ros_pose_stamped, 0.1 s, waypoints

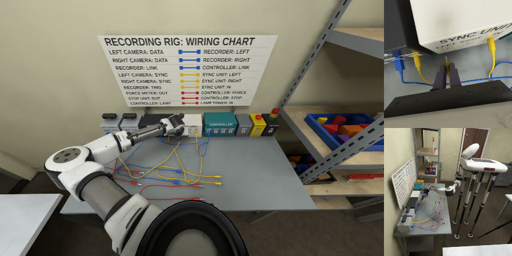R 765 76 65, 42 1 -91, 1 -100 0, 10. Base. Head 0 46. Camera 251 0 670, 70 0 -72, 0 -100 0
pose: {position: {x: 0.7650, y: 0.0756, z: 0.0647}, orientation: {x: -0.977, y: -0.006, z: -0.214, w: 0.002}}
gripper: {position: 0.0101}
base: {forward: 0.0000, left: 0.0000, turn_left: 0.000}
head: {pan: 0.000, tilt: 0.798}

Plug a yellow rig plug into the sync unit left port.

pose: {position: {x: 0.7714, y: 0.0707, z: 0.0648}, orientation: {x: -0.977, y: -0.002, z: -0.213, w: 0.001}}
gripper: {position: 0.0000}
base: {forward: 0.0005, left: 0.0007, turn_left: 0.000}
head: {pan: 0.002, tilt: 0.798}
